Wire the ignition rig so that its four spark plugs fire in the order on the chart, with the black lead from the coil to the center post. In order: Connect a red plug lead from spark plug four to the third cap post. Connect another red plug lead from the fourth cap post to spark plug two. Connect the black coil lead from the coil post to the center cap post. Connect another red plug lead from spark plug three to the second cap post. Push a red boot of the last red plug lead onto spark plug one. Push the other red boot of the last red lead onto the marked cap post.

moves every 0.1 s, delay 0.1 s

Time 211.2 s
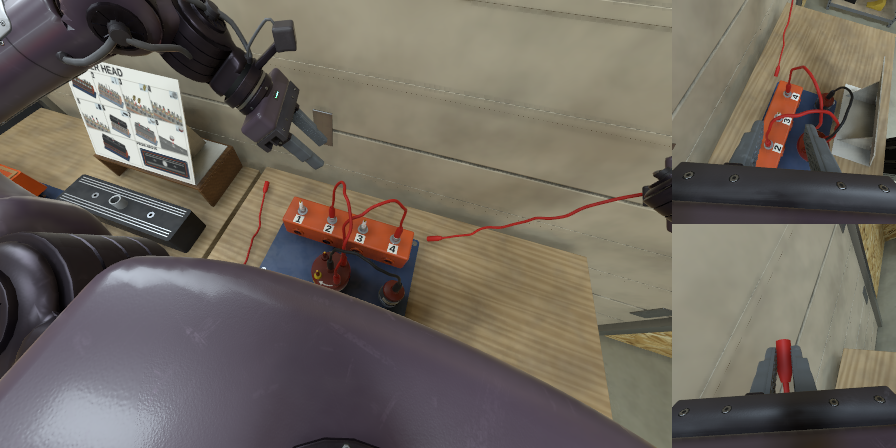C562 R649579313580545540512553416015e624521222 L494576328564577495492500400046e384542297

R496491501501498499500 L521496489
R496491501 L521496490
R496492500500498499500 L521496490
R496493501500498499500 L520497490
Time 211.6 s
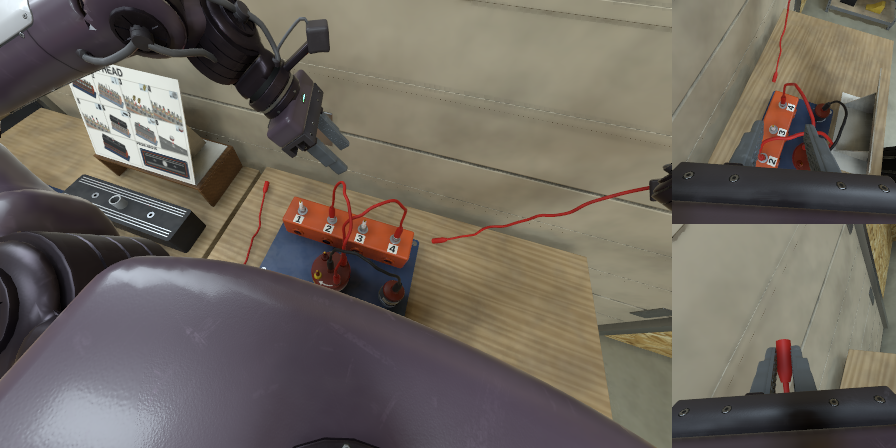C562 R648576314579544543515554417015e624521221 L504574324564577495492500400046e389538304

R496492501501498499500 L518498490e513490513
R495492501 L517499492
R495493500501498500500 L516499492
R494493501 L515499492
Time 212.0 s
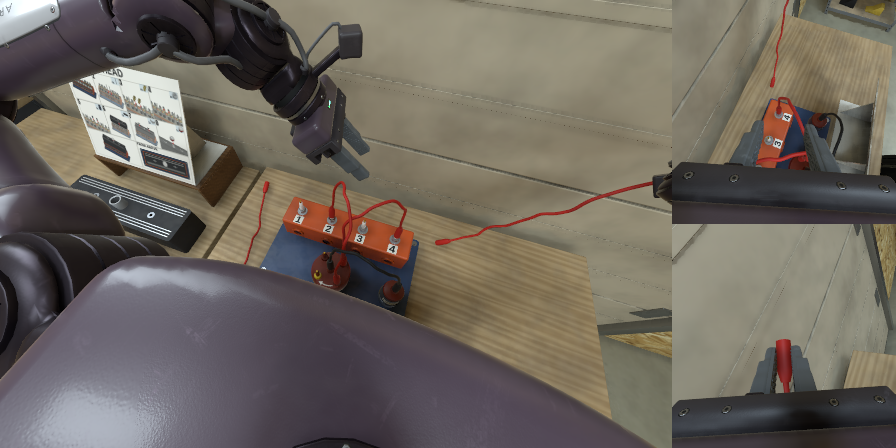C562 R646573314578542545518554418015e624520220 L512574320564577495492500400046e394535310

R495493501501498499500 L514500492
R495493501 L514500493500499500500
R495493501500498500500 L515500493
R495493501500498500500 L516501492500499499500
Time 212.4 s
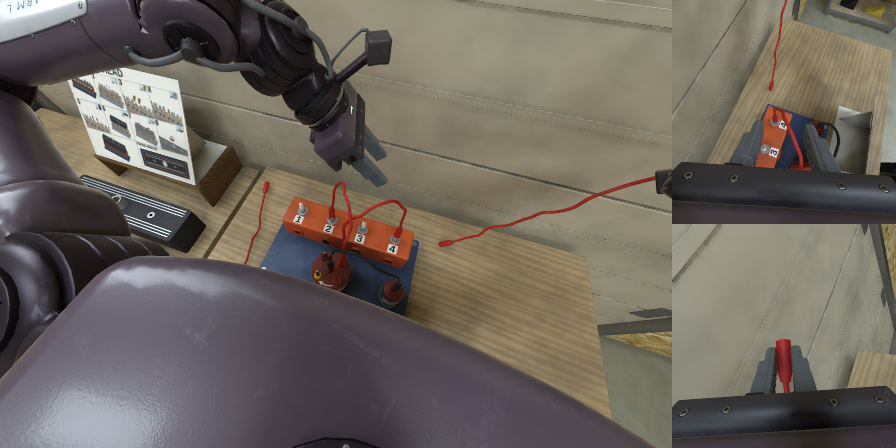C562 R644570315578541548521555419015e623520219 L519574318564577496493500400046e400532315

R496493500501498500500 L515501492500498499500e515492509
R495493501501498499500 L514501492
R495492501500498499500 L515501492500499500500
R495492501500498500500 L515502493500498500500
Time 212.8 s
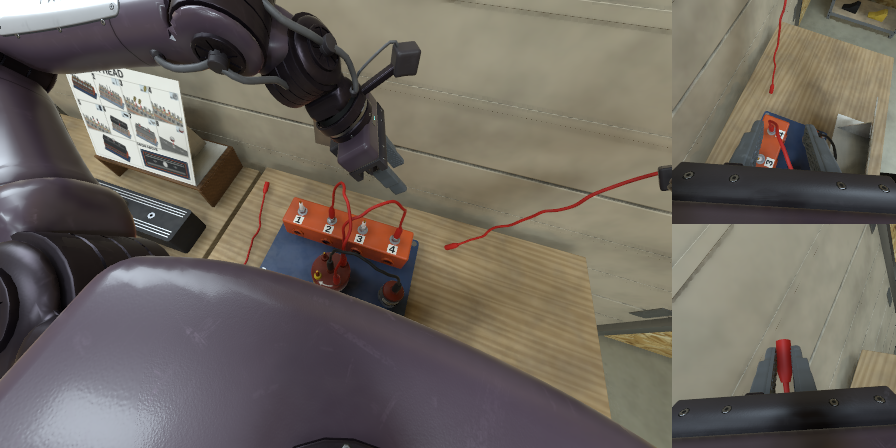C562 R642568316576540550524555420015e623520218 L527575314564577497495500400046e406530319

R495492501500498500500 L514501494
R496492500500498500500 L514501493500498500500
R496492500500497500500 L514501493500498500500
R496491501500497499500 L513502493501498500500
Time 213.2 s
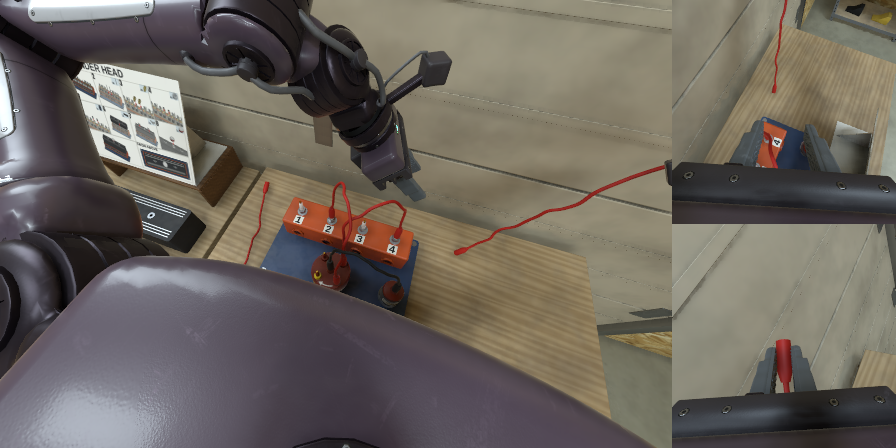C562 R641565317575541553527555421015e623520216 L534576312564577498498500400046e414527323

R496490501500498499500 L513502493
R496490501500497500500 L513502493500498500500e517494505
R496489500500496500500e499500493 L513502494
R495488500500496499500 L513502494500498499500
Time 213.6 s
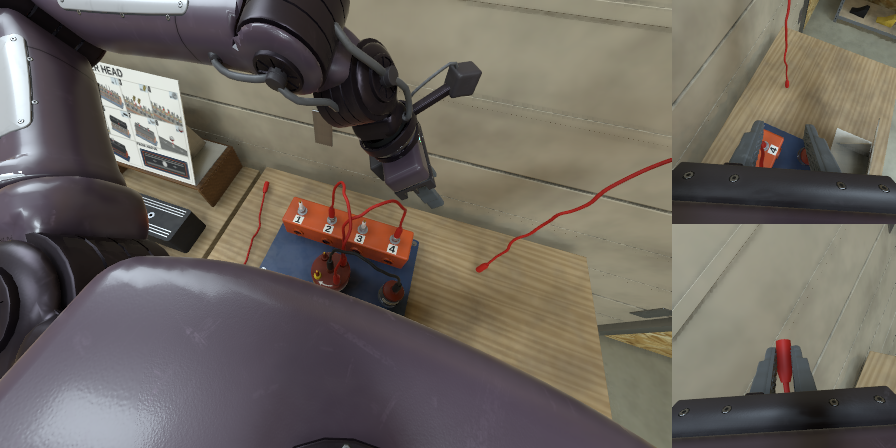C562 R640560318572540556531554422015e623521214 L540577309564577501501500400046e422524326

R495488501500496499500 L512502493500498499500
R496488501500496499500e501507495 L511503494500498500500
R496486501500496499500 L512502494
R496486501499495500500e502508495 L512502494500499500500
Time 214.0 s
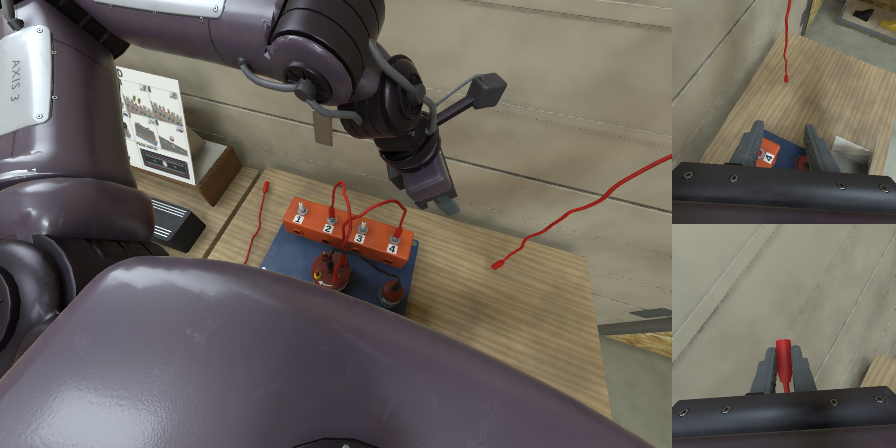C562 R638555318569539560536554424015e624521211 L546578307564577502504500400046e430523328

R495485502499495499500 L511503494500499500500
R495487501499495499500 L511503495500498499500
R495486502499494499500 L510504495
R496485502499494499500 L510505494500499500500
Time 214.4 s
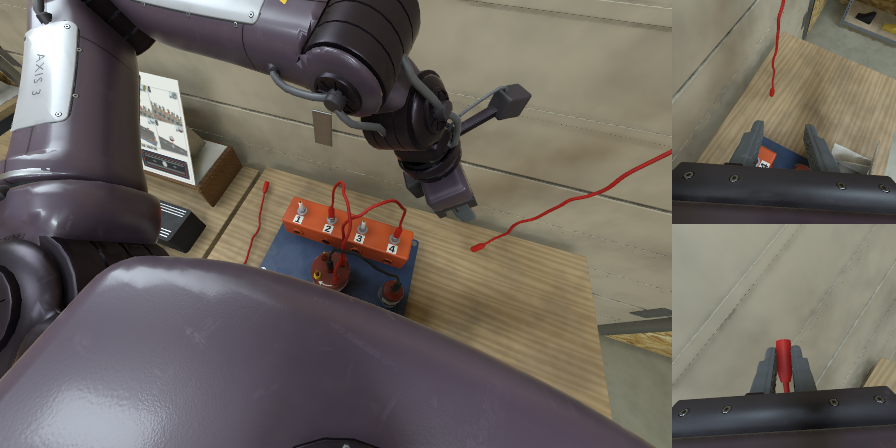C562 R637550319565540565543552426015e624524208 L552580305564577503506500400046e437522330

R496484501499494499500 L512506493500499500500
R496485501499494499500 L513506493501499500500
R496485501499495499500e501505499 L512506494500498500500e519498500
R495484502499494499500 L512507494
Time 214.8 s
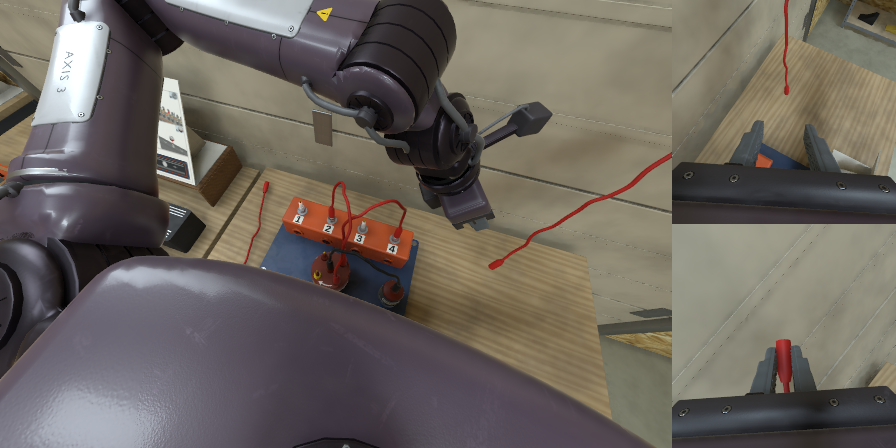C562 R636543320559540570550550429015e624526205 L558583302564577505507500400046e446522330

R495485502499494499500 L512507493500499499500
R495484502499494499500 L512507494
R495485501499494499500 L512508494500498500500
R495485501499494499500 L512508494
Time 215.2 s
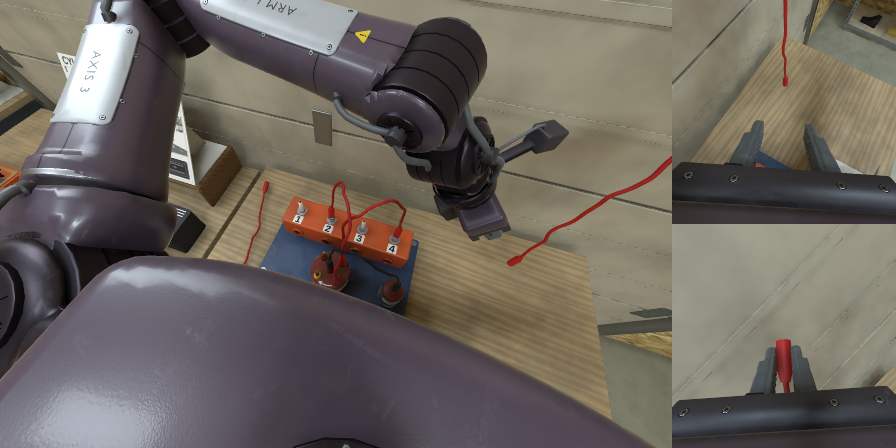C562 R635537322553540574557548433015e624528204 L564586300564577506509500400046e454522330

R496486501499494499500 L512508493501499500500
R496485501499494499500 L511508494
R496485501499495499500 L510509494500499500500e516502497
R495486501499495499500 L510508495500498499500
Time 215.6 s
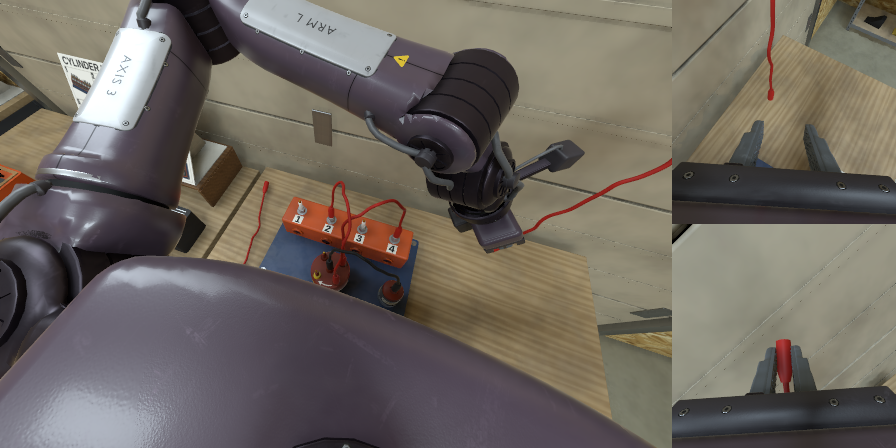C562 R634531323547541578564546438015e624528203 L570591298563577508511500401046e462524330

R495487501499495499500 L510508495
R495488500499495499500 L510508494500499500500
R496488500499495499500 L509508494500499500500
R497488500499495499500 L509507495500499500500
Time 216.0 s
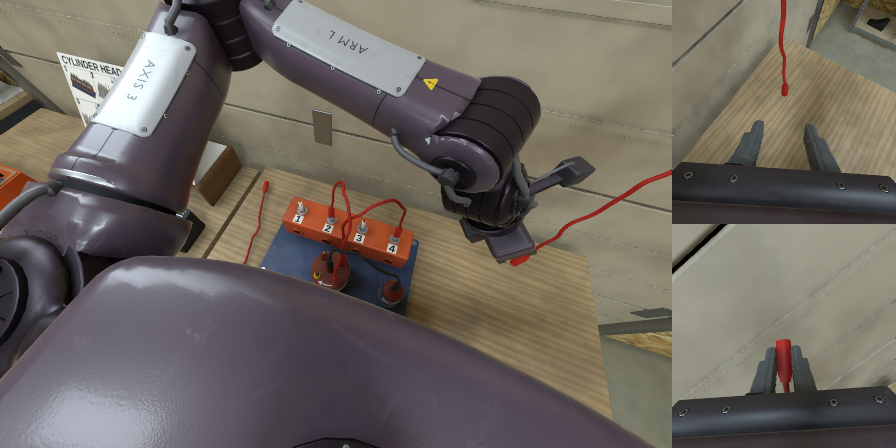C562 R632526323541542581569544442015e624527203 L575594295564577509514500401046e469525328

R496489501499496499500 L508506495500499500500
R496490501499496499500 L507506496
R496491501499496499500 L506506497500499499500
R497491501499497499500 L505506497
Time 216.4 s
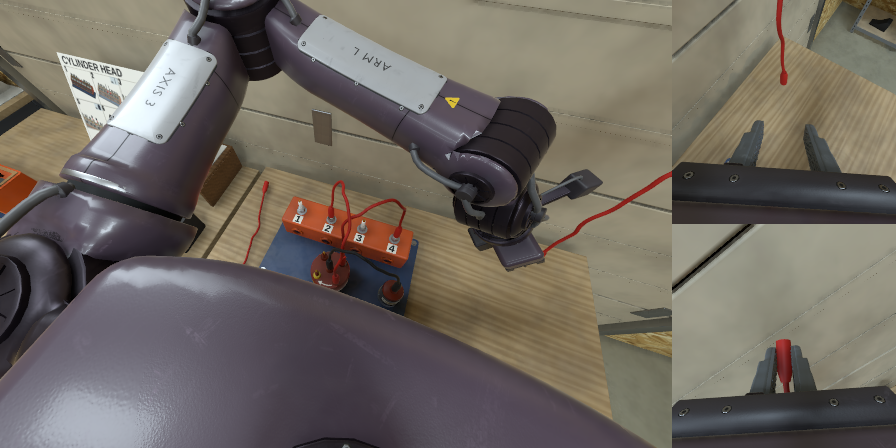C562 R632521324537542583573542446015e623526204 L579598294563577510515500401046e474527327

R497492500499498499500 L505505497500499500500
R497493500500498500500 L504504497e509500496
R498494499500498500500 L503503497
R498496499500498500500 L502502497
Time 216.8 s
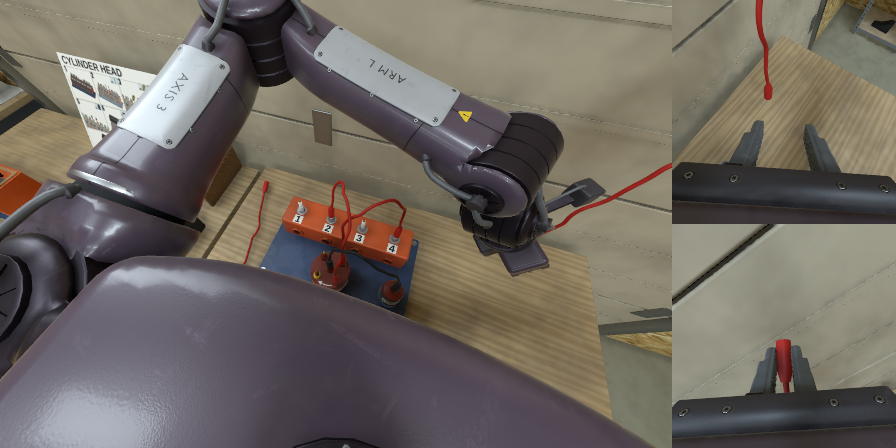C562 R631518324534543584576541449015e623524204 L582600293563577510516500401046e478528326

R497497500 L501501498
hold
L498500500
hold
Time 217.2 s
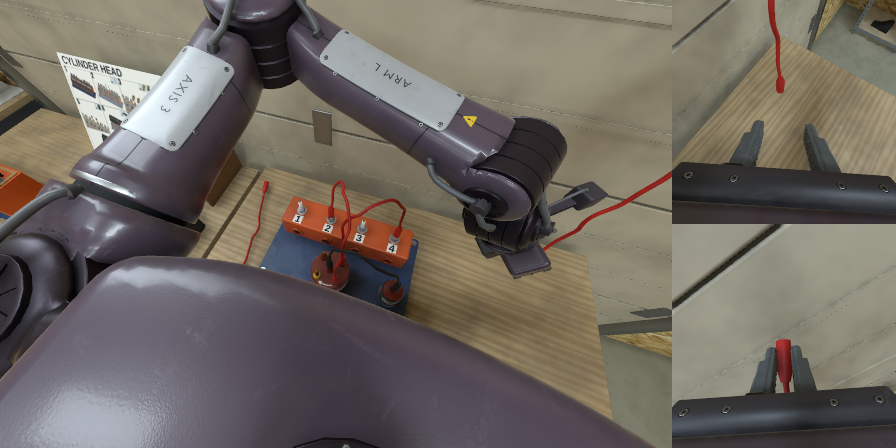C562 R631518325533543584576541450015e623524204 L583601292563577510516500401046e479528326

hold
L499499499
hold
hold
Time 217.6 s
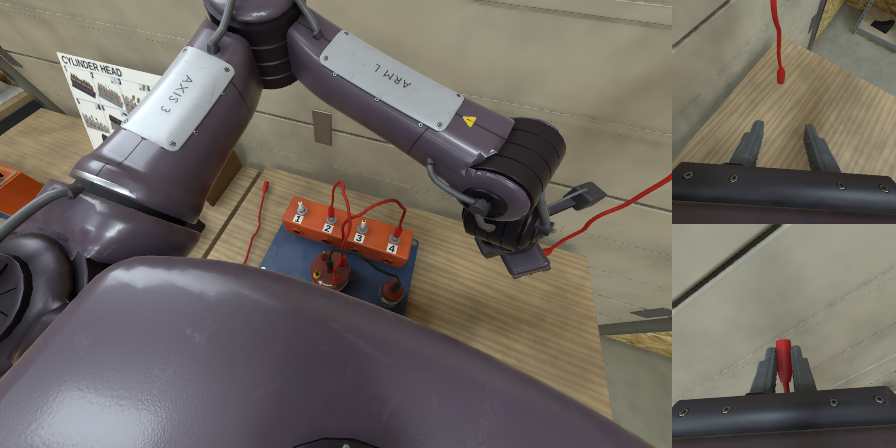C562 R631518325533543584576541450015e623524204 L583601292563577510516500401046e479528326

R497498499 L497499499
R496497499
L497499500
R497499500
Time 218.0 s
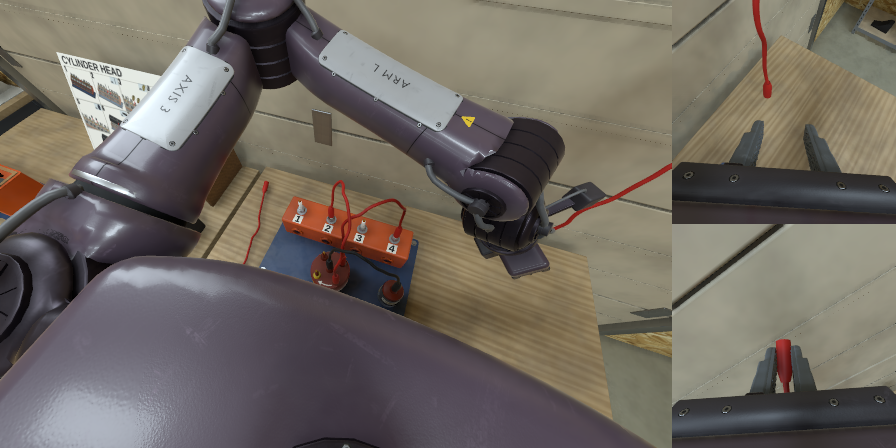C562 R631517325533543584576541450015e623524204 L583601292563577510516500401046e479528326

hold
R498499499
hold
hold
